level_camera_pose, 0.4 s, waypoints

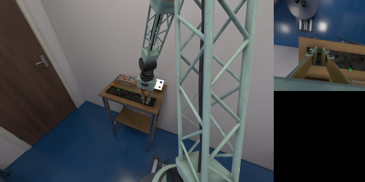R 74 580 586, 3 100 9, -92 -1 40, 19. Base. Head -21 39. Camera 1523, 0 63 78, 100 0 0
R518645396503600509408499540019 B500500500 E500500

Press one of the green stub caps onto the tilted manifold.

R536634432518589542409500540016
